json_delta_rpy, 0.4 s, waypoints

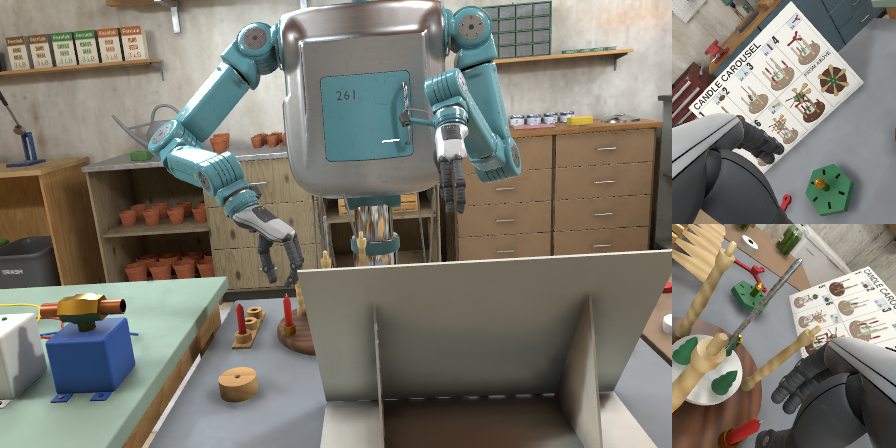R 438 -174 131, 4 3 -100, 52 85 4, 29, tips 15 25 125, 21 69 125, 4 69 126. L 374 143 243, 0 0 -100, -100 0 0, 96, tips 15 12 123, 21 -106 124, 4 -106 125. Base. Camera 1400 2 469, -97 -7 -25, -5 100 -8

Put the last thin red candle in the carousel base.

{"right": {"position": {"x": -5.0, "y": -75.6, "z": 5.3}, "rotation": {"roll": -1.2, "pitch": 1.6, "yaw": -28.6}, "grip": 0.34, "thumb": {"thumb_x": 0.0, "thumb_y": -2.7, "thumb_z": 0.0}, "index": {"index_x": 0.5, "index_y": 2.3, "index_z": 0.0}, "middle": {"middle_x": 0.0, "middle_y": 1.2, "middle_z": 0.0}}, "left": {"position": {"x": -0.1, "y": -0.1, "z": 0.1}}}
